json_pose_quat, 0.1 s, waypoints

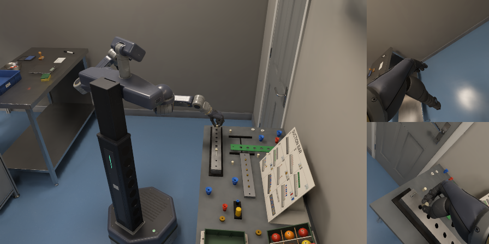R 421 -364 930, 5 -5 -100, 74 -67 7, 4, tips 15 36 124, 24 52 126, 6 58 126, -10 43 56, -22 42 51. L 426 451 1072, 0 -1 -100, -82 -57 0, 96, tips 15 12 123, 21 -106 124, 4 -106 125, -13 -107 122, -28 -104 102. Base. Camera -975 -1102 2023, 67 48 -56, 57 -82 -2
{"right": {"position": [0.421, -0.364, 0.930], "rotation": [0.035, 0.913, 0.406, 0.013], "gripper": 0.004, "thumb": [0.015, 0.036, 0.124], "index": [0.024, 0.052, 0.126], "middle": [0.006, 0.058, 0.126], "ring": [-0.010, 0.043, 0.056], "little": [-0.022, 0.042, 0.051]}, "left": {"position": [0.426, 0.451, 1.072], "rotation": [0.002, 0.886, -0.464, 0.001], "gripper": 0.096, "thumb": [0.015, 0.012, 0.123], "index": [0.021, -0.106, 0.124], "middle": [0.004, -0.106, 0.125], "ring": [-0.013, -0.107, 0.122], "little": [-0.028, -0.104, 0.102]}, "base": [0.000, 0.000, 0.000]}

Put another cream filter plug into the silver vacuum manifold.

{"right": {"position": [0.421, -0.361, 0.914], "rotation": [0.046, 0.913, 0.406, 0.001], "gripper": 0.000, "thumb": [0.015, 0.043, 0.122], "index": [0.023, 0.050, 0.125], "middle": [0.006, 0.051, 0.122], "ring": [-0.010, 0.044, 0.056], "little": [-0.021, 0.042, 0.051]}, "left": {"position": [0.426, 0.450, 1.072]}, "base": [0.000, 0.001, 0.001]}
